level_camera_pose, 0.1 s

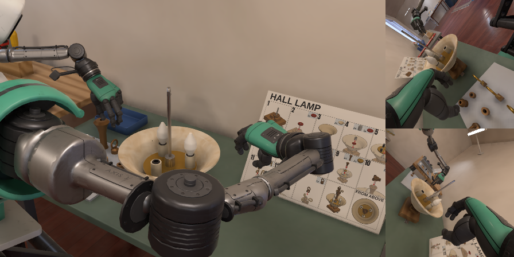R 138 512 826, -10 81 58, -62 -50 60, 28, tips 15 25 124, 24 68 125, 6 69 125, -10 40 66, -21 39 60. L -254 605 1179, 15 99 6, -71 6 70, 51, tips 15 -14 124, 24 -80 126, 7 -80 126, -10 -40 66, -21 -39 59. Base. Camera 1504, 1 47 88, 100 -1 0
R534628456490581558438450560028t500500500i500500500m500500500r500500500l500500500 L437651545515599506429506570051t500500500i500500500m500500500r500500500l500500500 B500500500

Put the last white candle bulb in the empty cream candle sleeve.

R535628456490581557438450560028 L426659551512599511422503563051t501500500l501500499
